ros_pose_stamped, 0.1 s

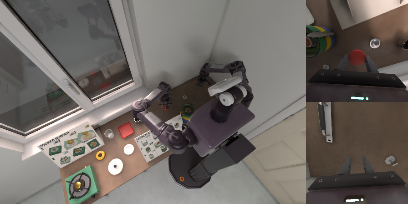R 509 -429 872, 0 0 -100, -19 98 0, 35. L 467 36 983, 0 0 -100, 48 88 0, 51. Base. Camera -61 380 2118, 48 -21 -85, -52 -85 -8
right_pose: {position: {x: 0.5093, y: -0.4289, z: 0.8725}, orientation: {x: -0.093, y: 0.996, z: 0.000, w: 0.001}}
right_gripper: {position: 0.0351}
left_pose: {position: {x: 0.4672, y: 0.0364, z: 0.9830}, orientation: {x: -0.245, y: -0.969, z: 0.001, w: 0.001}}
left_gripper: {position: 0.0509}
base: {forward: 0.0000, left: 0.0000, turn_left: 0.000}

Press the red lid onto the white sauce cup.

right_pose: {position: {x: 0.5094, y: -0.4280, z: 0.8730}, orientation: {x: -0.093, y: 0.996, z: -0.001, w: 0.001}}
left_pose: {position: {x: 0.4670, y: 0.0373, z: 0.9831}, orientation: {x: -0.245, y: -0.970, z: 0.001, w: 0.001}}
left_gripper: {position: 0.0409}
base: {forward: -0.0008, left: -0.0097, turn_left: -0.104}
